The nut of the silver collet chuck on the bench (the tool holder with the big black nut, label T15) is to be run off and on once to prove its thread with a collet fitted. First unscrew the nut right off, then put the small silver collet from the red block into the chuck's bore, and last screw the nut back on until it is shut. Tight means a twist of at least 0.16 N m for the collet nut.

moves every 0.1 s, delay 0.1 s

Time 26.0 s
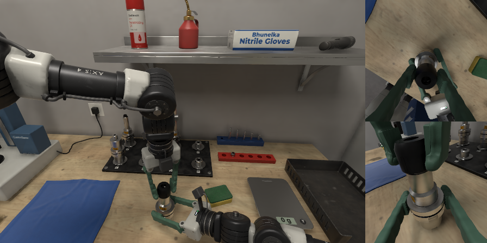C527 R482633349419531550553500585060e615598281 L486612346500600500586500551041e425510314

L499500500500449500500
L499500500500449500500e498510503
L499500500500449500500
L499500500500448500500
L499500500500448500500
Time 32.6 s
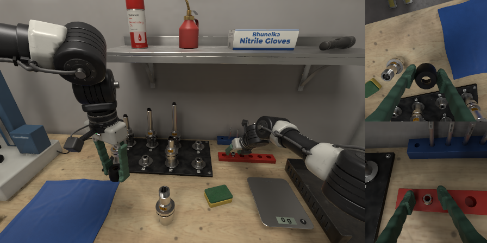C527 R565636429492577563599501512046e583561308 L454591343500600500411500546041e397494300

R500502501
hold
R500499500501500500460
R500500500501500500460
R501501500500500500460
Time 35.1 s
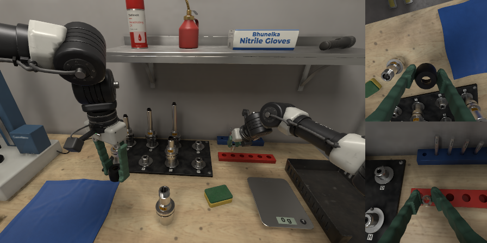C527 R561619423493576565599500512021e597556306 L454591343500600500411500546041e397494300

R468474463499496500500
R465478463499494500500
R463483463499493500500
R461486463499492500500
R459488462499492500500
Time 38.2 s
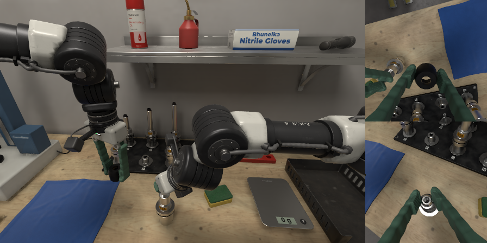C527 R485606348465577554584500554021e584539309 L454591343500600500411500546041e397494300

hold
hold
hold
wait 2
R501496499
R502491497500500500540
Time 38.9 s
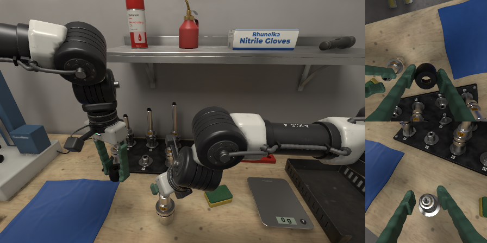C527 R485607348465577554584500554045e584539309 L454591343500600500411500546041e397494300

R505485491501499501540
R509483484502497503540
R516492473506493506540
R520505466509490510534
R519514472509489510500
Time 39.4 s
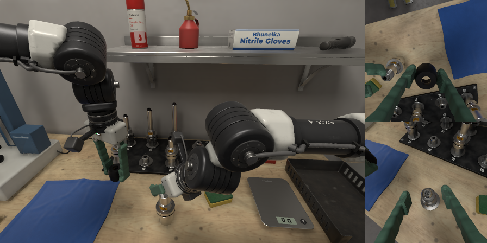C527 R489601341459572556581501559070e593538307 L454591343500600500411500546041e398494300

R514516484508490509500e555548477
R510517490507491508500e552551472
R509517493507492508500e549554465
R508518499507493508500e543553462
R507518504508493508500
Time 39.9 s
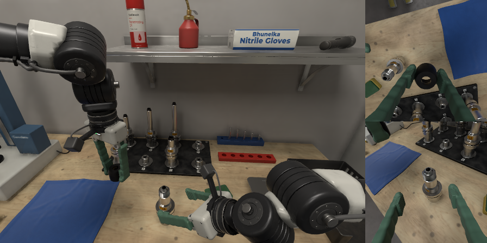C527 R496609332440557556570503572090e620562295 L454591343500600500411500546041e397494300

R507520506508492508500
R506521507508492508500
R505524508508492509500
R504524508508492509500
R504519507507494507500
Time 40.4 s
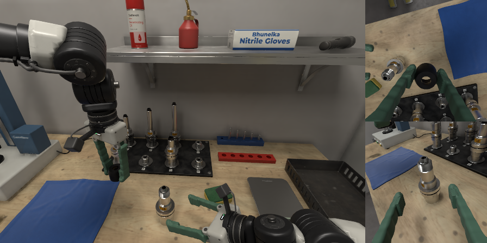C527 R499620335426541553559502581090e633583278 L454591343500600500411500546041e397494300

R503513505505496505500
R501506502
hold
hold
R499501500
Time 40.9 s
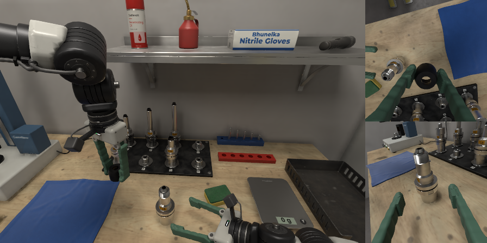C527 R501625337420531551553500585090e635589272 L454591343500600500411500546041e397494300

R497502502
R493504505
R486506509
R481507512
R478508514 L504501501
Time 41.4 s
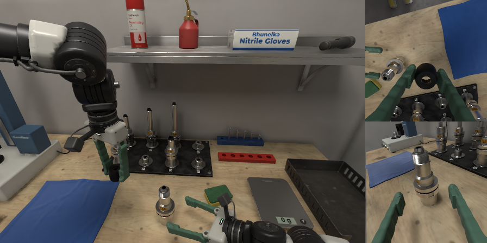C527 R496627340419531551553500585090e632590274 L454591343500600500411500546041e397494300

R478509515e478505515 L510502501501500499500
R479509515 L520504501504500498500
R480507514 L530507502506500497500
R484505510 L540510502507500497500
R489504506500500500460 L547513502507500496500e523507511
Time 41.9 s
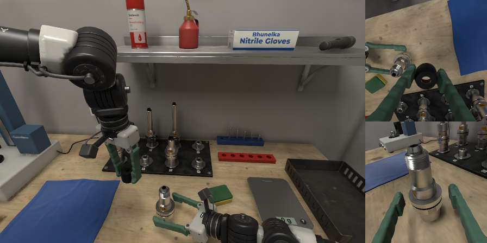C527 R485632347419531550553500585090e620594281 L464593344503600506411500546041e400495302

R495502503500500500460 L548512502508500495500e524505509
R499500501500500500460 L542512502507500495500
R500499500500500500460 L529513501505500496500
R500500499500500500460 L517516500503500498500
R500500500500500500490 L507515500502500499500
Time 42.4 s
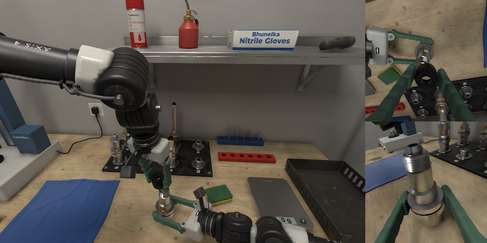C527 R483632348419531550553500585061e616595283 L484600345509598517411500545041e412499307

R500500500500500500490 L502511500
R500500500500500500490 L499506500
hold
L500500500
hold
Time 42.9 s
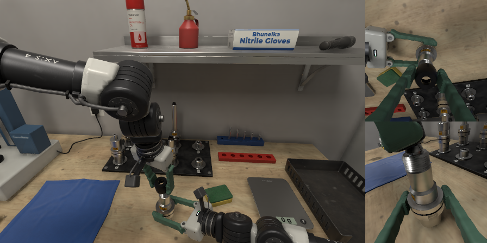C527 R483632348419531550553500585060e617595283 L485605345510598518411500545041e413502309

hold
hold
L500503500
L501506499
L501507500
L501506501499500501500
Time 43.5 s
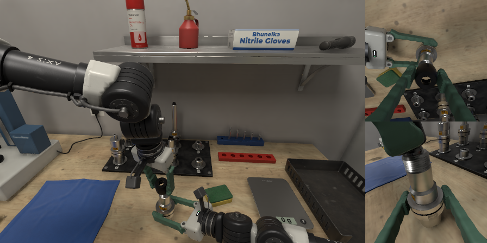C527 R483632348419531550553500585060e617595283 L485606345509598518411500545041e413503310

L502504502498500501500
L502502502497500501500
L501502502496500502500
L500502501494500503500e515499501
L500502500493500504500
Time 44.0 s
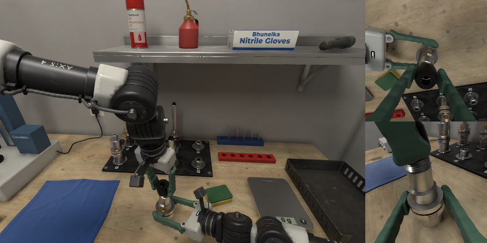C527 R483632348419531550553500585060e617595283 L486608346507599514411500545041e416505311

L500502500493500504500
L500503500494500503500
L500504500495500503500
L500506500497500502500
L501507500498500501500
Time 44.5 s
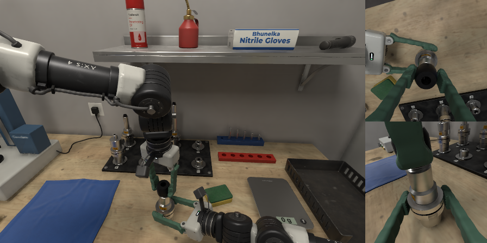C527 R483632348419531550553500585060e617594283 L486610346501600502411500545041e425505312

L500505500
hold
L500502499
hold
L500502499500503500500
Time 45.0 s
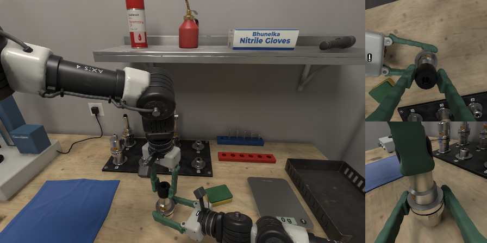C527 R483632348419531550553500585060e617594283 L486611346500600500411500545041e426507312

L500502499500516500500
L500502499500531500500e506493497
L500502499500543501500
L500502499500549501500e508489495
L500502499500552500500
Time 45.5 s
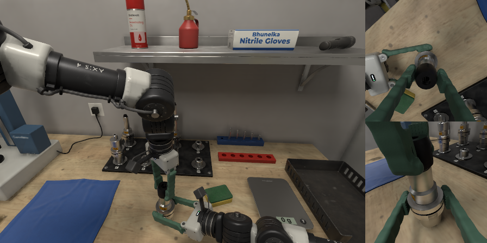C527 R483632348419531550553500585060e617595283 L486611346500600500443500582041e427504311

L500502499500554500500e509486493
L500502500500554501500
L500502500500554501500
L500502500500554500500e510487492
L500502499500554500500
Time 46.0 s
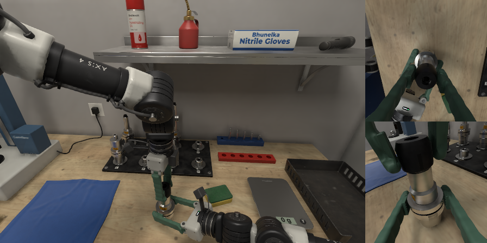C527 R483633348419531550553500585060e617595283 L486612346500600500527500596041e432498308

L500502499501554500500
L500502499501554500500
L500502500500554500500e513489491
L500502500500554500500
L500502500500554500500
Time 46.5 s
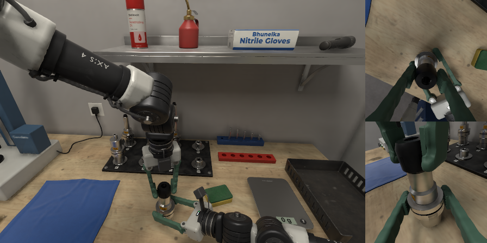C527 R483632348419531550553500585060e617594283 L486611346500600500598500520041e437491303

L500502500501553500500e513490491
L500502500501552500500
L500502500500550500500e508496496
L500502500500549500500e503500500
L500502500500549500500e501501501
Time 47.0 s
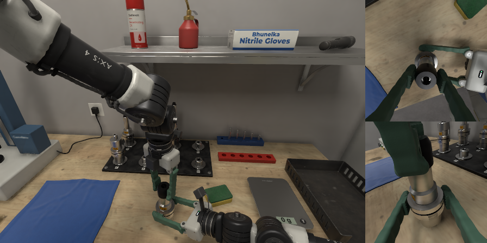C527 R483632348419531550553500585060e617595283 L486612346500600500573500432041e443487299

L500502500500549500500e500502501
L500502501500549500500e500502501
L500502500500550500500e501502501
L500502500500550500500e501501501
L500502500500549500500e500501501
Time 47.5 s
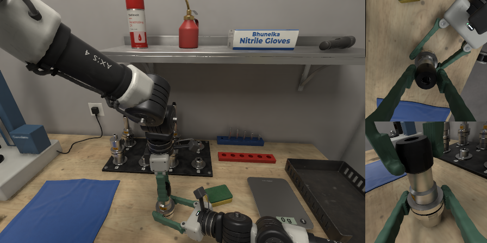C527 R483632348419531550553500585060e617595283 L486612346500600500491500400041e443486299

L500502500500548500500e499502502
L499502500500545500500e494505505
L499502500500540500515e489508508
L499502500500525500514e491507507
L499502500500510500500
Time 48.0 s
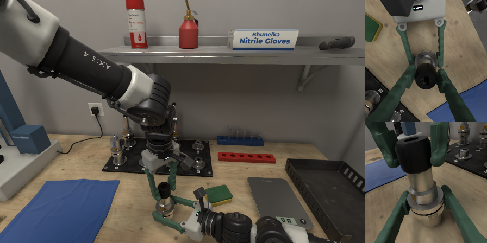C527 R483632348419531550553500585060e617595283 L486612346500600500422500437041e441488301

hold
hold
hold
L501500500500498500500
L501500500500485500500e491507506
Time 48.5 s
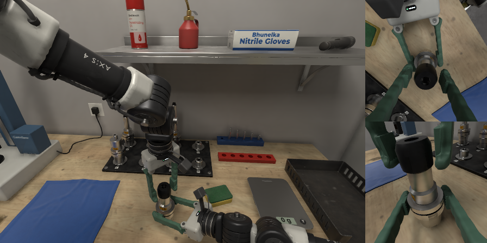C527 R483633348419531550553500585060e617595283 L486613346500600500420500440055e440489302

L500500500500470500500
L499500500500457500500
L500499500500450500500
L500499500500447500500
L500499500500447500500
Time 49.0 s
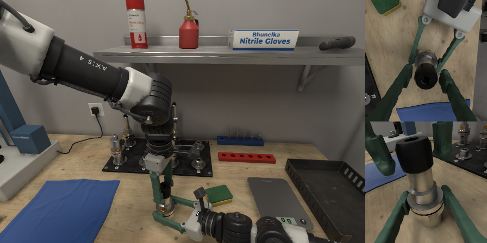C527 R483633348419531550553500585060e617595283 L486612346500600500476500403055e434494305

L500500500500446500500e493510506
L500500500500446500500
L501500500500447500500
L501501500500447500500
L500501500500447500500
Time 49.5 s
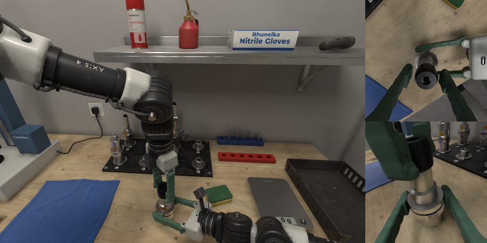C527 R483633348419531550553500585060e617595283 L486612346501600500568500427055e429500309

L499500500500448500500
L500500500499449500500e496509504
L500500500499449500500
L501500499500449501500
L500500500500449501500
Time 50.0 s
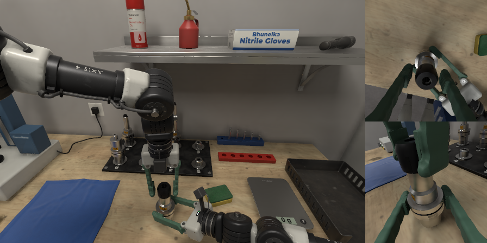C527 R483632348419531550553500585060e617595283 L486612346501600500599500514055e426506312

L500500501500449500500
L499500500500448500500e498512504
L499500500500449500500
L500500500500449500500
L500500500500449500500e499510503
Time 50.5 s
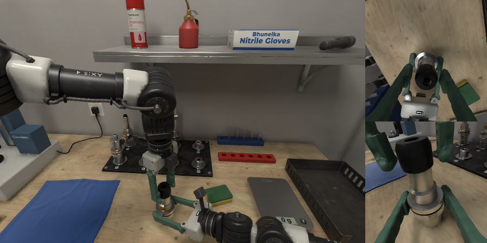C527 R483632348419531550553500585060e617595283 L486612346500600501547499588055e424513315

L501500500499449500500
L501500500500449500500
L500501500500449500500e499508502
L500500500500450500500
L500500499500452500500
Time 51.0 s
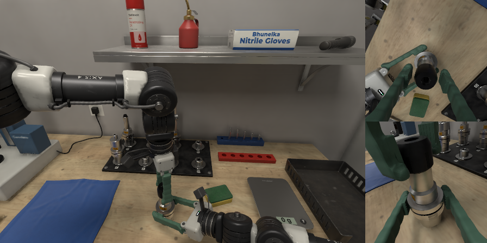C527 R483632348419531550553500585060e617594283 L486612346500600500456500590055e423518316

L500500499500455500500e501493498
L500500500500461500500e503481495
L500499500500477500500e502485496
hold
hold
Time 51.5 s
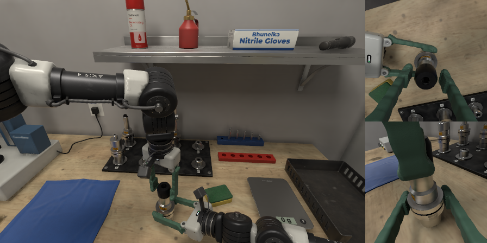C527 R483632348419531550553500585060e617595283 L486612346500600500411500546055e423516316

L500500501500500500460
L500500500500500500460
L500500500500500500460
L500500500500500500460
L500500500500500500460
